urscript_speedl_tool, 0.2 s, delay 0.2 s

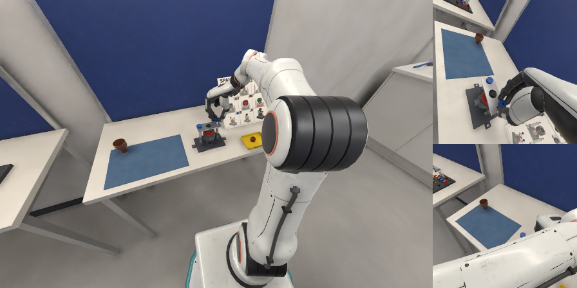R 5 429 606, 0 100 0, -88 0 47, 15, tips 21 48 176, 34 84 178, 9 85 177, -14 61 79, -31 59 72. Camera 592, 0 72 70, 100 0 0

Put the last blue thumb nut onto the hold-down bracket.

speedl(in_tool([0.004, -0.006, 0.005, 0.00, 0.00, 0.00]), a=5)
rq_move(253)
set_thumb([0.000, 0.000, 0.000])
set_index([0.000, 0.000, 0.000])
set_middle([0.000, 0.000, 0.000])
set_ring([0.000, 0.000, 0.000])
set_little([0.000, 0.000, 0.000])
